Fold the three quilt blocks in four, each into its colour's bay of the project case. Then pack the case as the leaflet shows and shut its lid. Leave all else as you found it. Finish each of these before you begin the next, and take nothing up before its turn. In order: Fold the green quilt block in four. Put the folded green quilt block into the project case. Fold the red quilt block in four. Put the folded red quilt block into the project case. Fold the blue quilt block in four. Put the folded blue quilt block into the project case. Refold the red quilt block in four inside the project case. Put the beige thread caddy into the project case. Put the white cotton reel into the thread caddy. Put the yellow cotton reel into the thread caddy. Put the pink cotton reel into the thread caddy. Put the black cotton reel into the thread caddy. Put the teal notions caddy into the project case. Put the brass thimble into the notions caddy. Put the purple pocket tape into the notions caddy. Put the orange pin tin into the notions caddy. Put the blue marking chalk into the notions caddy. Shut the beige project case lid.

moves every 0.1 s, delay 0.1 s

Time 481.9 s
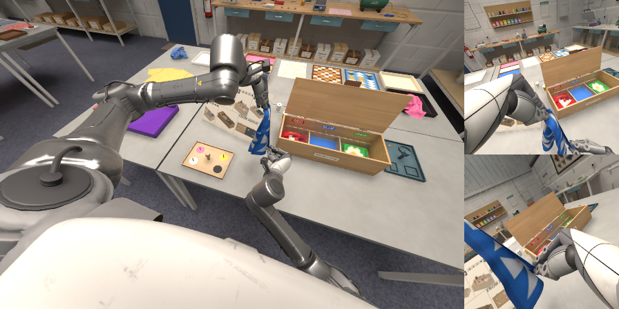C554 R543630350476542587596500526000t517543635i527552635m507553636r488551632e574642232 L531585367540590486466500406000t517458635i519446635m506451635r489448632e418571348 E520554

Rt503527489 Lt503473489
Rt503527489 Lt503473489
Rt503527489 Lt503473489
Rt503527489 Lt503473489
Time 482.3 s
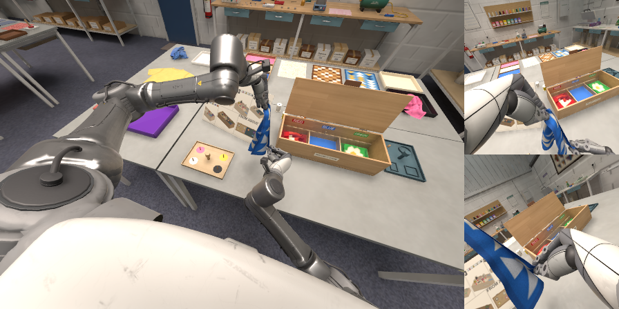C554 R543630350476542587596500526000t517543635i527552635m507553636r488551632e574642232 L531585367540590486466500406000t517458635i519446635m506451635r489448632e418571348 E520554

Rt503527489 Lt503473489
Rt503527489 Lt503473489
Rt503527489 Lt503473489
Rt503527489 Lt503473489
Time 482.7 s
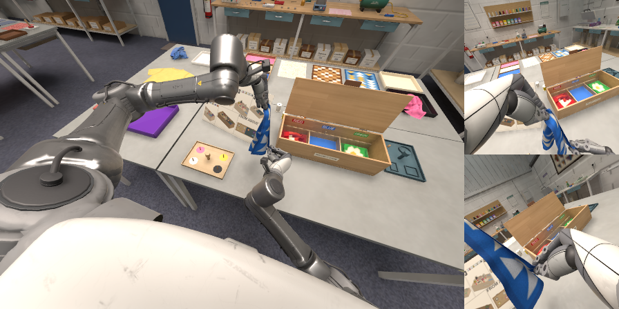C554 R543630350476542587596500526000t517543635i527552635m507553636r488551632e574642232 L531585367540590486466500406000t517458635i519446635m506451635r489448632e418571348 E520554

Rt503527489 Lt503473489
Rt503527489 Lt503473489
Rt503527489 Lt503473489
Rt503527489 Lt503473489
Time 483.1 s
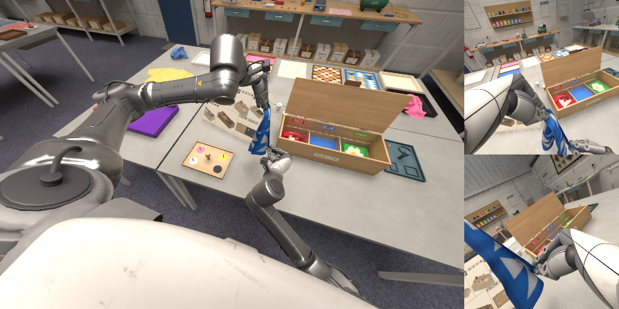C554 R543630350476542587596500526000t517543635i527552635m507553636r488551632e574642232 L531585367540590486466500406000t517458635i519446635m506451635r489448632e418571348 E520554

Rt503527489 Lt503473489
Rt503527489 Lt503473489
Rt503527489 Lt503473489
Rt503527489 Lt503473489
Rt503527489 Lt503473489
Rt503527489 Lt503473489
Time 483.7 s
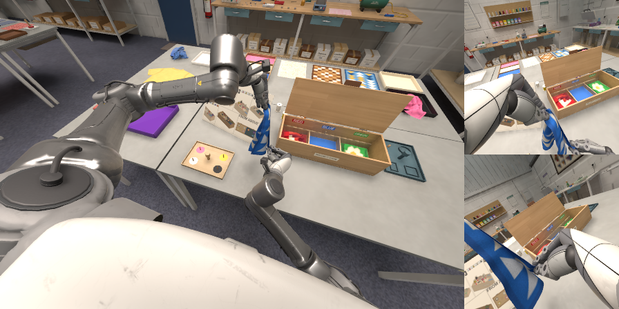C554 R543630350476542587596500526000t517543635i527552635m507553636r488551632e574642232 L531585367540590486466500406000t517458635i519446635m506451635r489448632e418571348 E520554

Rt503527489 Lt503473489
Rt503527489 Lt503473489
Rt503527489 Lt503473489
Rt503527489 Lt503473489
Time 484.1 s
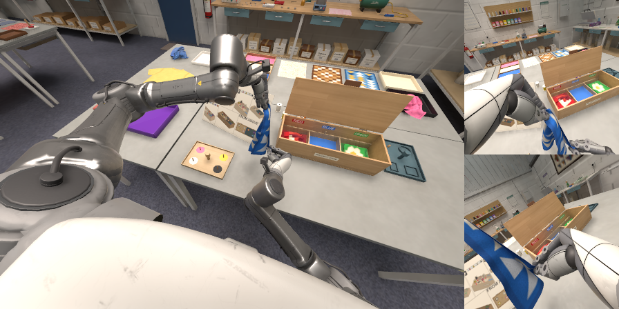C554 R543630350476542587596500526000t517543635i527552635m507553636r488551632e574642232 L531585367540590486466500406000t517458635i519446635m506451635r489448632e418571348 E520554

Rt503527489 Lt503473489
Rt503527489 Lt503473489
Rt503527489 Lt503473489
Rt503527489 Lt503473489
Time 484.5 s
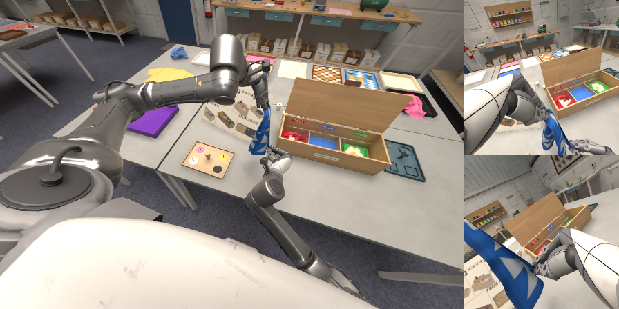C554 R543630350476542587596500526000t517543635i527552635m507553636r488551632e574642232 L531585367540590486466500406000t517458635i519446635m506451635r489448632e418571348 E520554

Rt503527489 Lt503473489
Rt503527489 Lt503473489
Rt503527489 Lt503473489
Rt503527489 Lt503473489
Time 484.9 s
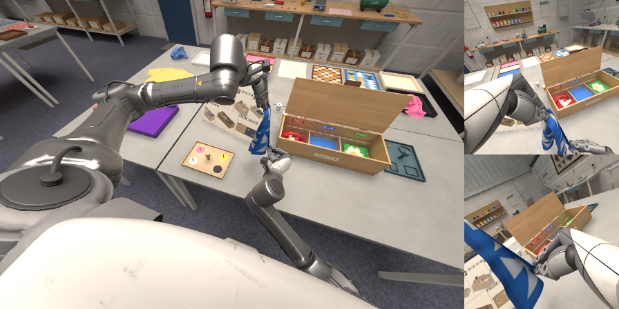C554 R543630350476542587596500526000t517543635i527552635m507553636r488551632e574642232 L531585367540590486466500406000t517458635i519446635m506451635r489448632e418571348 E520554

Rt503527489 Lt503473489
Rt503527489 Lt503473489
Rt503527489 Lt503473489
Rt503527489 Lt503473489
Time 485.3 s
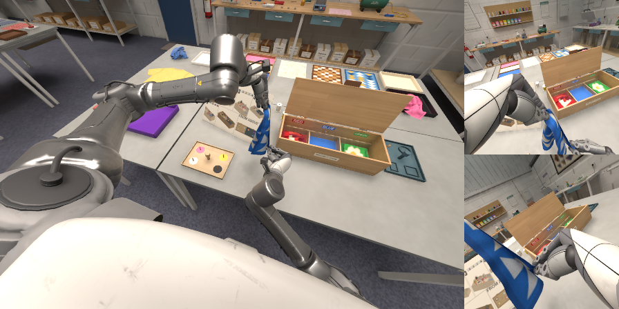C554 R543630350476542587596500526000t517543635i527552635m507553636r488551632e574642232 L531585367540590486466500406000t517458635i519446635m506451635r489448632e418571348 E520554

Rt503527489 Lt503473489
Rt503527489 Lt503473489
Rt503527489 Lt503473489
Rt503527489 Lt503473489
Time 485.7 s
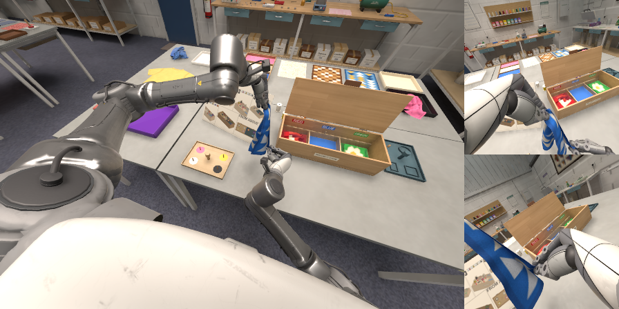C554 R543630350476542587596500526000t517543635i527552635m507553636r488551632e574642232 L531585367540590486466500406000t517458635i519446635m506451635r489448632e418571348 E520554

Rt503527489 Lt503473489
Rt503527489 Lt503473489
Rt503527489 Lt503473489
Rt503527489 Lt503473489
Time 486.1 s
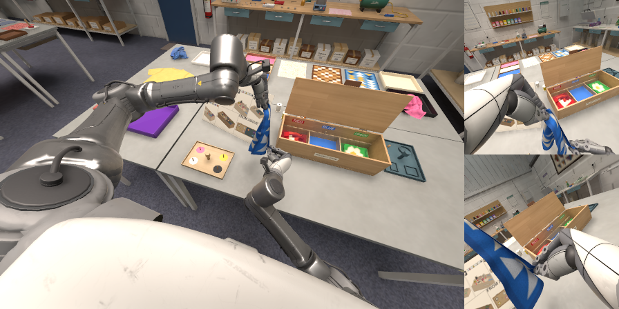C554 R543630350476542587596500526000t517543635i527552635m507553636r488551632e574642232 L531585367540590486466500406000t517458635i519446635m506451635r489448632e418571348 E520554

Rt503527489 Lt503473489
Rt503527489 Lt503473489
Rt503527489 Lt503473489
Rt503527489 Lt503473489
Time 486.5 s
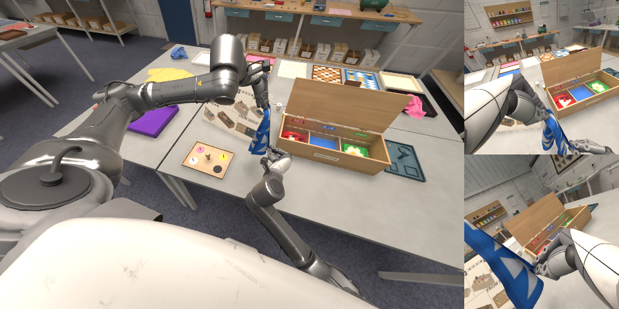C554 R543630350476542587596500526000t517543635i527552635m507553636r488551632e574642232 L531585367540590486466500406000t517458635i519446635m506451635r489448632e418571348 E520554

Rt503527489 Lt503473489
Rt503527489 Lt503473489
Rt503527489 Lt503473489
Rt503527489 Lt503473489
Rt503527489 Lt503473489
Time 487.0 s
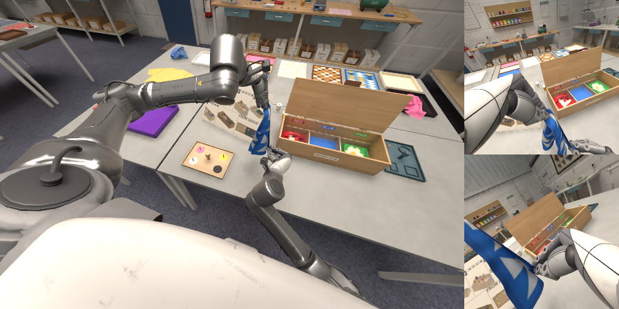C554 R543630350476542587596500526000t517543635i527552635m507553636r488551632e574642232 L531585367540590486466500406000t517458635i519446635m506451635r489448632e418571348 E520554

Rt503527489 Lt503473489
Rt503527489 Lt503473489
Rt503527489 Lt503473489
Rt503527489 Lt503473489
Rt503527489 Lt503473489
Rt503527489 Lt503473489
Rt503527489 Lt503473489
Rt503527489 Lt503473489
Rt503527489 Lt503473489
Rt503527489 Lt503473489
Rt503527489 Lt503473489
Rt503527489 Lt503473489
Rt503527489 Lt503473489
Rt503527489 Lt503473489
Rt503527489 Lt503473489
Rt503527489 Lt503473489
Rt503527489 Lt503473489
Rt503527489 Lt503473489
Rt503527489 Lt503473489
Rt503527489 Lt503473489
R502499498500499500500t503527489 L500499498t503473489
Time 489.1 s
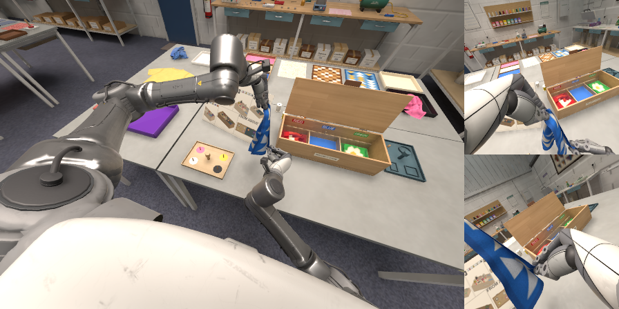C554 R543630350476542587596500526000t517543635i527552635m507553636r488551632e574642232 L531585367540590486466500406000t517458635i519446635m506451635r489448632e418571348 E520554

R506497497498496499500t503527489 L498501498t503473489
R512495495496493498500t503527489 L495503497t503473489
R516493493495489497500t503527489 L492504495500500501500t503473489
R518491492494486496500t503527489e540490499 L490505494t503473489
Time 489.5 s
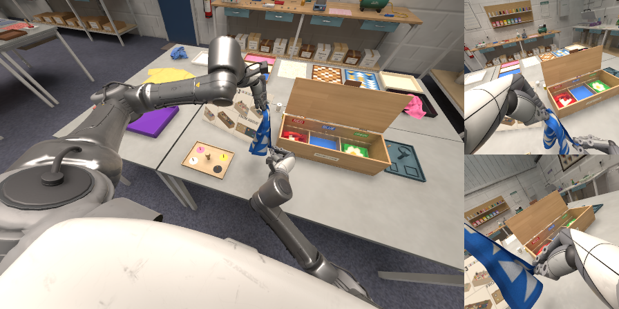C554 R546629349471546584594500533000t517543635i527552635m507553637r488551632e578642231 L530586367540591486467500406000t517458635i519446635m506451635r489448632e417572348 E520554

R519490492493486496500t503526489e544486501 L490506493t503473489
R518489492493486496500t503526489e544483503 L491508494t503473489
R516489492493485496500t503526489 L491508494500500501500t503473489
R516489493493485495500t503526489 L491508493t503473489
